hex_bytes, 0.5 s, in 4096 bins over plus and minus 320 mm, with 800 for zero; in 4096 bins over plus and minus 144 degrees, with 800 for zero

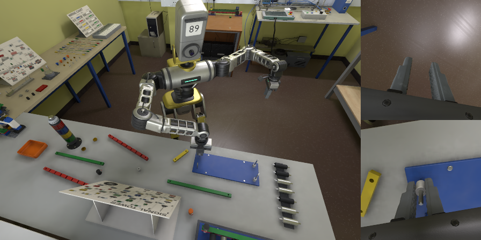R 81 844 501, -1 100 0, 99 1 -15, 15. L 544 738 869, 0 100 0, 15 0 99, 29. Base. Camera 1665, -3 74 67, 100 4 0

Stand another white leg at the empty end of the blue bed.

801803855800800800FFF800800800800800800BCD800800800
